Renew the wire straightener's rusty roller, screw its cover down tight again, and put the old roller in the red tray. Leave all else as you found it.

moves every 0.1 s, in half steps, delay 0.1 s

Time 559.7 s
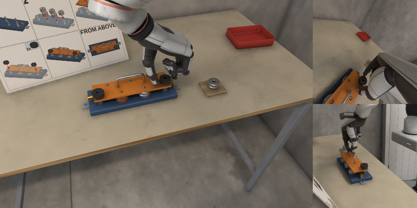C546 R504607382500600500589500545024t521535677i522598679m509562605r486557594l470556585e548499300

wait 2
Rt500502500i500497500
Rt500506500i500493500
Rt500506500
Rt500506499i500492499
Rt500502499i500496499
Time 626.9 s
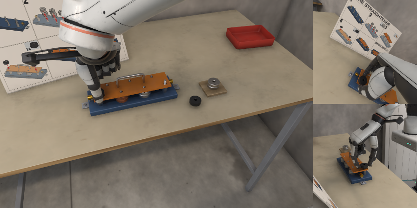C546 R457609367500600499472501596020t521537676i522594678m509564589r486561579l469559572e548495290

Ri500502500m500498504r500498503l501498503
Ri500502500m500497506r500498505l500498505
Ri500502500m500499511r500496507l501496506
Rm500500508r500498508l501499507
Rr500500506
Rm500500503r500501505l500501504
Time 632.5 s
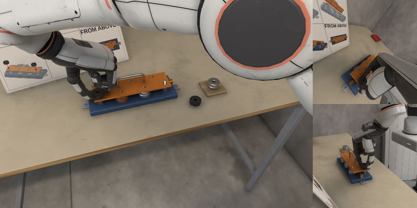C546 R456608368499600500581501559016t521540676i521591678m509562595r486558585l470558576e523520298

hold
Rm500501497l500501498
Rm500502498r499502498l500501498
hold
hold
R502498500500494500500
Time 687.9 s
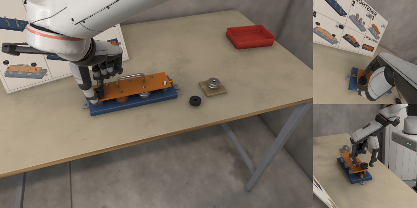C546 R456608367500600500507500600025t522534677i522598678m509563594r486560582l469558575e541499290

Rm500500503r500500506l501499506
Rm500500503r500501505
Rm500500503l500500503
Rm499500503r500500502
Rm499500503r500499502
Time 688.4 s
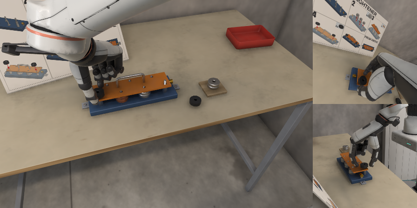C546 R456608367500600500507500600026t522534677i522600678m509562601r486558592l469556584e541499290

R504496499500506500500m500500503
R504496499500520500500
R501498498500530500500m500500502
R501500498500534500500
R502498500500534500500
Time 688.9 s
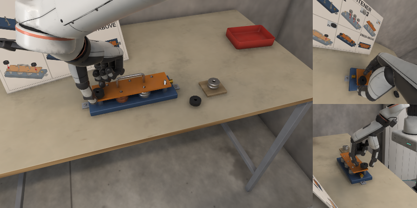C546 R456608367500600500523500597026t522534677i522600678m509562605r486557594l469555584e539501290

R502498500500534500500
R501498498500532498500
R501500498500532498500
R502498500500532500500
R504498499500532500500
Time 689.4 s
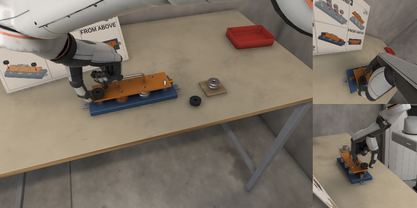C546 R456608367500600500553500585026t522534677i522600678m509562605r486557594l469555584e532508293

R504498499500532498500
R502500500500530498500
R502500500500530500500
R502498500500530500500
R502498500498526500500
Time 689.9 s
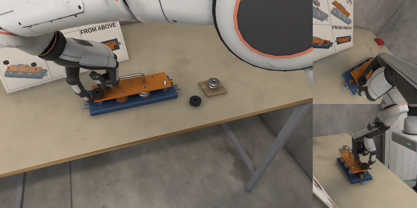C546 R456607367500600500576500566026t522534677i522600678m509562605r486557594l469555584e525516296

hold
R504500501
R504498499
R504498499500500500500
hold
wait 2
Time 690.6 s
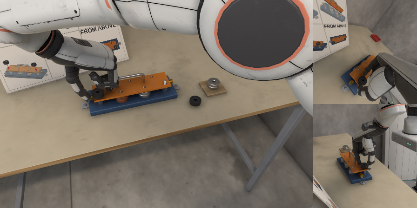C546 R456608367500600499581501559026t522534677i522600678m509562605r486557594l469555584e523520298

Rt500505500i500496500
hold
Rt499505500i499496500
Rt499504500i499496500
Rt500499500i500495500
Ri500495500
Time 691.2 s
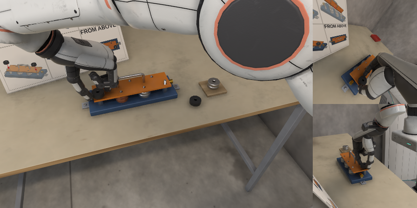C546 R456608367500600499581501559019t521539677i521595678m509562605r486557594l469555584e523520298

Ri500495500
Ri500495500
Rt500504499i500497499
Rt501508498i501494498m500500497r500501497l501501497
Rt501511498i501491497m500500495r500500496l501501496
R501496498r500500496
Rt500510498m500500495r500500496l501501496
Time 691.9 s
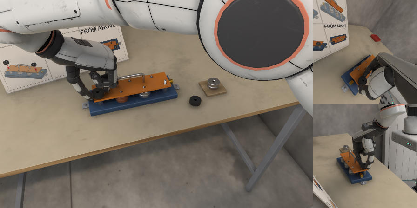C546 R456608367500600499581501559016t522539676i522591678m509562601r486557590l470556581e523520298

Rm500500496r500500496
Rm500500496r500501496l501501497
Rm500500496r500501496l500501497
hold
Rm500500496r499501496l500501497
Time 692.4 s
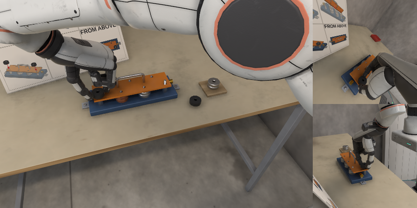C546 R456608367500600499581501559016t521540676i522591678m509563595r486558584l470558576e523520298

Rm500500496l500501497
hold
R502496500500494500500m500501497r500502498l500501498
R502496500500482500500
R504496499500474500500
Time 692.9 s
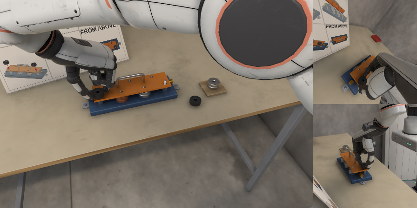C546 R456608367500600499579500561016t521540676i521591678m509563590r486559580l469560573e523520298

R504496499500470502500r499502499
R502496500500468502500
R502494500502468500500
R501494498502468500500
R504496499500470502500
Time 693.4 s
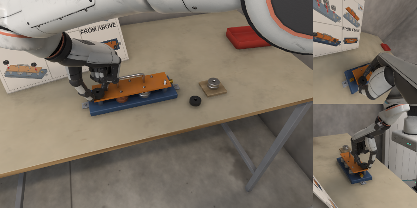C546 R456608367501600499557500582016t522540676i521591678m509564589r485561579l469560572e529511294

R504494499500468502500
R504494499500468502500
R502494500500468502500
R502494500500468500500
R504494499500466500500
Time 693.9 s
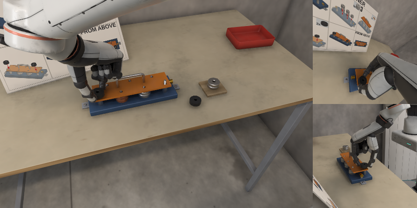C546 R456608367500600499533501594016t522540676i521591678m509564589r485561579l469560572e536504291

R504494499500466502500
R503494497500466502500
R502494500500468502500
R502494500500466502500
R502494500500466502500
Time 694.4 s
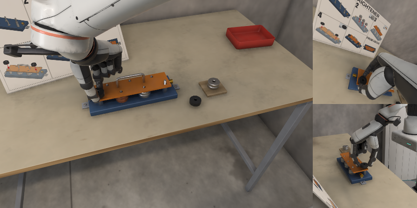C546 R457608367501600499498501600016t522540676i521592678m509564589r485561579l469560572e543498290

R502494500500466502500
R504494499500468502500
R504494499500478502500
hold
Rt498508498i502489497
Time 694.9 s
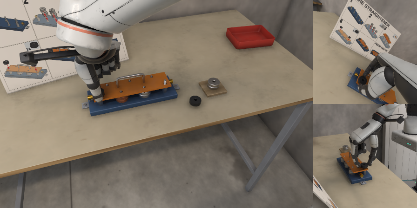C546 R457608367501600500472500596016t522540676i521592678m509564589r485561579l469560572e548494289

hold
R502498500500500500500
hold
R501496498
R501494498
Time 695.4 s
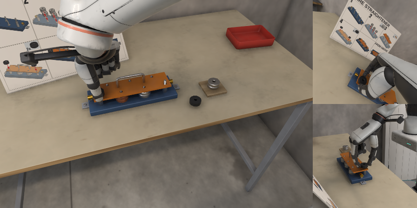C546 R457608367501600500472500596016t521540676i522592678m509564589r485561579l469560572e548494289

hold
hold
R503498497
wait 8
Rt501509498i501490498
hold
R502498500
hold
hold
hold
hold
hold
Rt501504499i501495499
Rt499500500i500500501
Rt500499500i500501500
Rt500499500i500502500
Rt500498500i500502499
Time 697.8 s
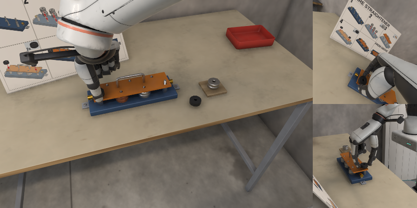C546 R457608367501600500472500596018t521539676i521593679m509564589r485561579l469560572e548494289

Rt500497500i500503500
Rt500494500i500506500m500499506r500497504l501498504
Rt500496500m500499508r501496505l500499505
Rm500499508r500497509l500498505
Rr500500506l501496505
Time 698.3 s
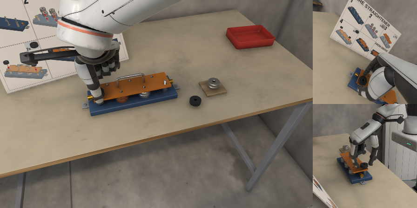C546 R457608367501600500472500596025t521534676i521598678m509563592r486559582l469559574e548494289

Rm500500503r500500504l501497505
Rm500500503r500500503l500501504
Rm500500503r500500503l501501504
Rm500500503r500500503
Rm499500503r500500503
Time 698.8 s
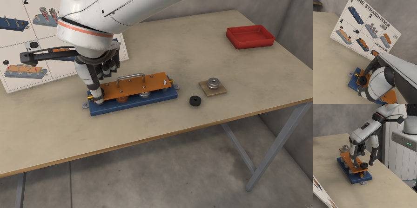C546 R457608367501600500472500596027t521533676i522600678m509562600r486558591l469557582e548494289

Rm499500503l500499501
R502498500500508500500m500500503
R502498500500522500500
R501498498500532500500
R503498497500534500500
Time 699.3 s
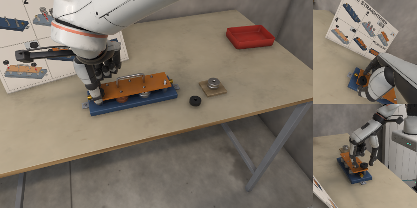C546 R457608367500600500483500599027t521533676i522601678m509562605r486557594l469555585e547495289

R503498497500534500500
R502498500502534500500
R500498498501536498500
R501498498500534498500
R502500500500534500500
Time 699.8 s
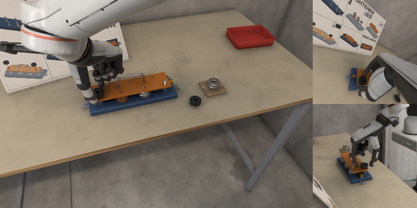C546 R456607367500600500516500599027t521533676i522601678m509562605r486557594l469555585e540499290

R502500500500534500500
R501498498500532498500
R501498498500532498500
R502498500500532500500
R504500499500532500500
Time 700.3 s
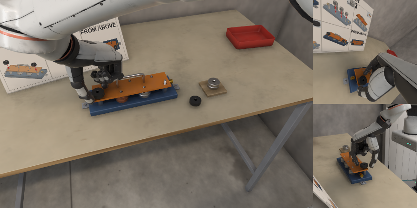C546 R456608367500600500546500589027t521533676i522601678m509562605r486557594l469555585e533506292

R504498499500532500500
R502498500500532498500
R502498500500530498500
R502500500498530500500
R502500501498530500500
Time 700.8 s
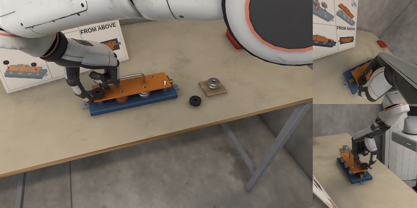C546 R456608367500600500570500571027t521533676i522601678m509562605r486557594l469555585e527514295

R502500501500526500500
R504500499500516500500
hold
hold
hold
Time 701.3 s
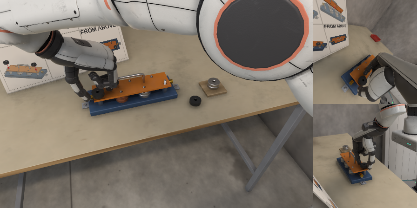C546 R456608367500600500581500558027t521533676i522601678m509562605r486557594l469555585e523520298

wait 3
Rt501503500i500496499
Rt501504500i500494499
Ri500495500
Rt500503500i500497500
Rt500503500i500496500
Rt500503500i500496500
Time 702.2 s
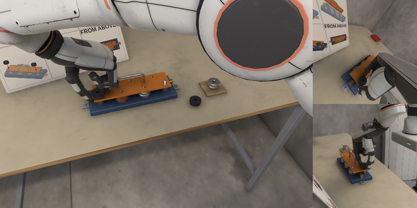C546 R456608367500600500581500559020t522537676i522596678m509562605r486557594l469555585e523521298

Rt500499500i500496500
Rt500501500i500499500
Rt500504499i500496499m500500499r500500498l501500499
Rt501509498i501493498m500500495r500500496l501501496
Rt501510498i501491498r500500496
Ri501491498m500500495r500500496l501501496
Rm500500496r500500496l501501496
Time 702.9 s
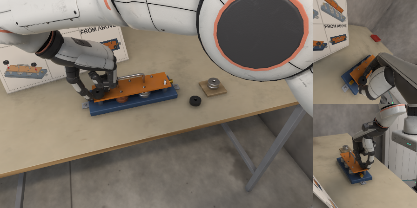C546 R456608367500600500581500559017t522539676i522592678m509562601r486557590l470556581e523521298

Rm500500496r500500496
Rm500500496r500501496l500501497
Rm500500496r500501496l500501497
Rm500500496r500501496l500501497
Rm500500496r499501496l500501497
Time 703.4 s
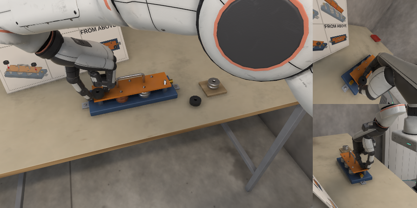C546 R456608367500600500581500559016t522539676i522592678m510562594r486558584l470558576e523521298

hold
Rm500501497r499502498l500501498
hold
hold
R502496500500496500500
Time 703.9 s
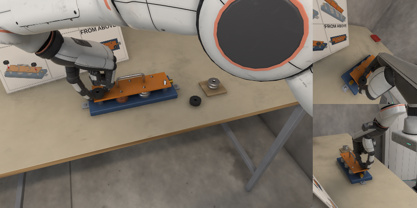C546 R456608367500600500581500559017t522539676i522592678m510563589r486560580l469559572e523521298

R502496500500484500500
R502496500500474500500
R504496499500470500500
R503496497500470500500
R501496498500470502500
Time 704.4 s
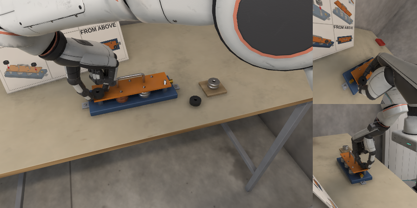C546 R456608367501600499570500572017t522539676i522592678m510563589r485560580l469559572e526515296

R502496500500468502500
R504496499502468501500
R502496500502468501500
R502496500500468500500
R504494499500468500500t498509498m500501500r500501499
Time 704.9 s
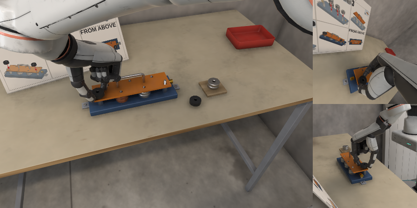C546 R456608367500600500545500589017t523540676i522592678m510563589r485560580l469559572e533507292

R504494499500466502500
R503494497500466502500
R503496497500468502500
R504496499500466502500
R504496499500466500500
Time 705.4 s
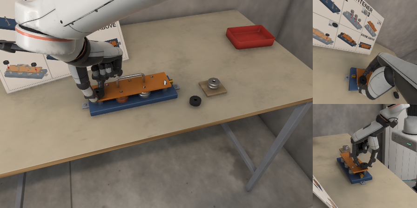C546 R457608367501600500518500598017t522540676i522593678m510564589r486561579l469559572e540500290

R504494499500466500500
R504496499500466502500
R504496499500466502500
R502494500500468502500
R502496500499476502500
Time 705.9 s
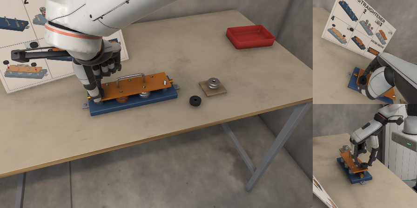C546 R457608367501600500482500598017t522540676i522593678m510564589r486561579l469559572e546495289

hold
hold
R502498500500500500500
hold
R502496500
hold
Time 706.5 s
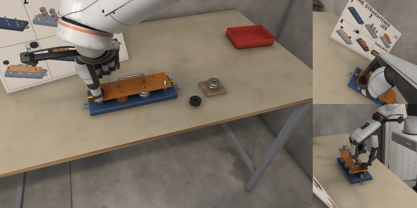C546 R457608367501600500472500596017t521540676i522593678m510564589r486561579l469559572e548494289

R504494499
hold
R502498500
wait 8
Rt501509498
hold
hold
hold
hold
hold
hold
hold
Rt500506499i501494499
Rt500501500i500499500
Rt500499500i500501500
Rt500499500i500501500
Rt500498500i500502500
Rt500498500i500503500
Rt500495500i500505500m500499504r500499502l500499502
Rt500496500m500498509r501495505l501496504
Rm499497511r500497509l500499506
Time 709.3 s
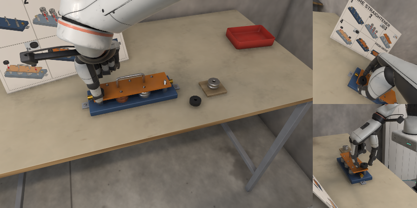C546 R457608367501600500472500596023t521536677i522597678m510564590r486560580l469559572e548494289

Rm499499510r500499505l501499504
Rm500500503r500500503l500501505
Rm500500503r500500503l501498506
Rm500501503
Rm500500503r500500503l501499503
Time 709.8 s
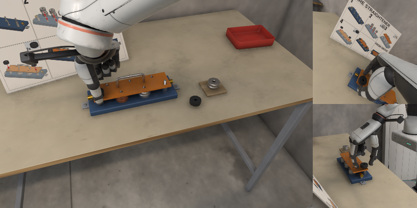C546 R457608367501600500472500596026t521533677i522600678m509561601r486557588l469557581e548494289

Rm500501502r500500503
Rr500500503
R502498500500504500500l500500501
R504498499500518500500
R501498498500530500500m500500501
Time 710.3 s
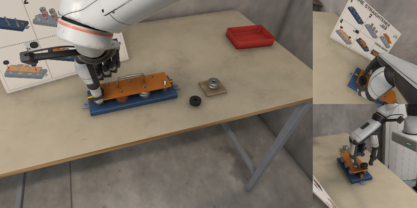C546 R457608367501600500473500596026t521533677i522600678m509562605r486557593l470556584e548494289

R501498498500534500500
R501498498500536500500
R502498500500536500500
R501498498502534500500
R501500498501534498500
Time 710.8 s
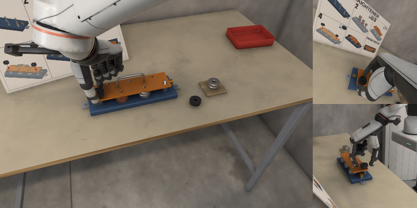C546 R457607367500600499504501600026t521533677i522600678m509561605r486557593l469556585e542498290

R502498500500534498500
R502500500500534500500
R502498500500534500500
R501498498500534498500
R501498498500532498500
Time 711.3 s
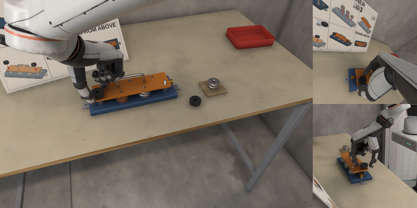C546 R456608367500600500533500594026t521533677i522600678m509561605r486557593l469556585e535504291

R502500500500530500500
R502500500500532500500
R504498499500532498500
R502498500498530499500
R502500500498518500500
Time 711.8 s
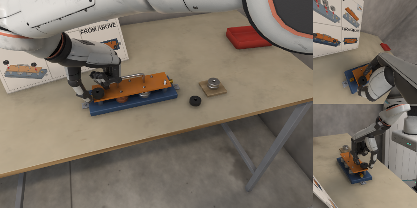C546 R456607367500600500563500578026t521533677i522600678m509561605r486557593l469556585e528512294

R504500499500506500500
hold
R502498500
hold
hold
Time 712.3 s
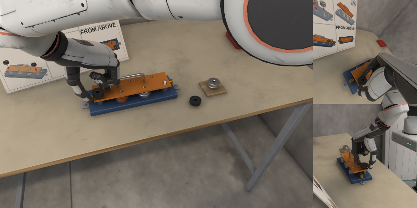C546 R456608367500600499569500572026t521533677i522600678m509561605r486557593l469556585e526515295

hold
Rt500505500i500494500
hold
Ri500494500
Rt500504500i500494500
Rt500504500i500493500
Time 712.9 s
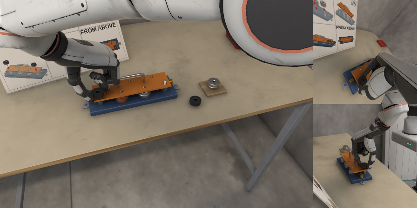C546 R456608367500600499569500572019t522538677i522594679m509561605r486557593l469556585e526515296

Rt500499500i500497499
Rt500503499i500494498m500500499l501500499
Rt500507498i501491497m500500496r500501497l501500496
Rt500510498i501489497m500499495r500500496
Rt501509498m500500495r500500496l501501496
Rm500500495r500500496l501501496
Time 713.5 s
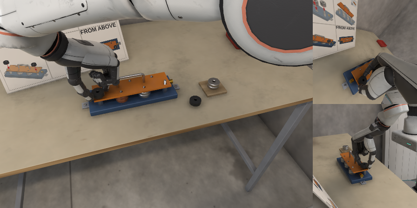C546 R456608367500600499569500572016t521539676i521592678m509561601r486557590l470556581e526515296

Rm500500495r500500496
Rm500500496r499501496l500501497
R502496500m500500496r499501496l500501497
Rm500500496r500501496l500501497
Rm500500496r500501496l500501497
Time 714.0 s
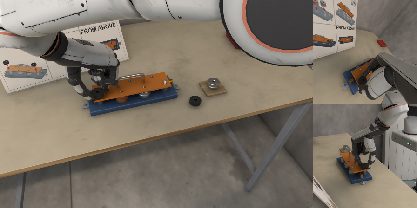C546 R456608367500600499569500572016t521540676i521592678m510562595r486558585l470557576e526515296

Rm500501496l500501497
Rr499502498l500501498
Rm499502498l500501499
hold
Rr500502499
R504496499500498500500
R504496499500488500500
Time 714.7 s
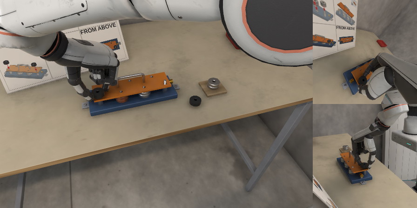C546 R456608367500600499569500572017t521539676i521592678m509564589r486560580l469560572e526515296

R502496500500476500500
R501496498500468500500
R501496498500468502500
R501494498500468502500
R504494499500468502500
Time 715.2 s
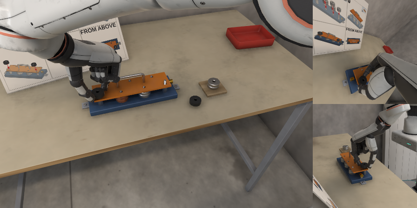C546 R456608367501600499552500586017t522540676i521592678m509564589r486561580l469560572e531509293

R504494499500466502500
R501494498500466502500
R501494498500466500500t498509498
R501494498500466500500
R502494500500468502500
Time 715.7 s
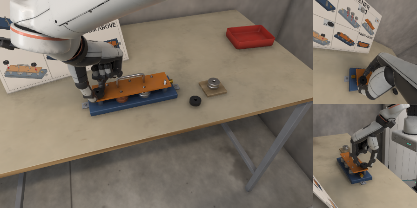C546 R457608367501600499522501598017t523540676i521592678m509564589r486561580l469560572e538501291

R504492499500466502500
R504492499500466502500
R504494499500464502500
R502494500500464502500
R502494500500466502500
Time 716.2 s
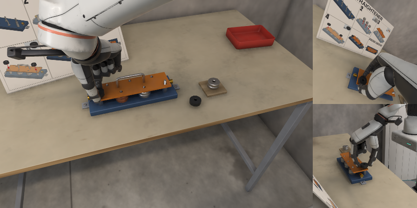C546 R457608367501600500489501599017t522540676i521592678m509564589r486561580l469560572e545496289

R502494500500478502500
R504494499500490502500
hold
hold
R502498500500500500500
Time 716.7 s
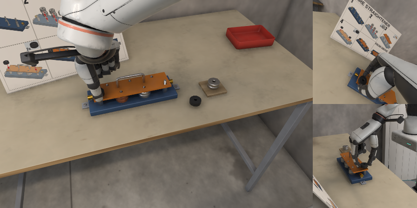C546 R457608367501600500471500596017t522540676i521592678m509564589r486561580l469560572e548494289

R502496500
hold
R504494499
R502498500
R502498500
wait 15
Rt500505499i501494499
Rt500501500i500499500
Rt500499500i500501500
Rt500498500i500501500
Rt500498500i500502500
Rt500498500i500503500
Rt500495500i500506500m500500503r500499502l500499502
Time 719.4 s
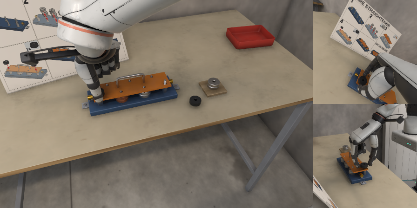C546 R457608367501600500471500596021t522537677i521594678m509564589r486561580l469560572e548494289

Rt500497500m500498510r500499505l501497507
Rt500498500m500499507r500495507l501498505
Rm500497507r500498508l501498507
Rm500498506r500500505l501499506
Rr500501505l501499505
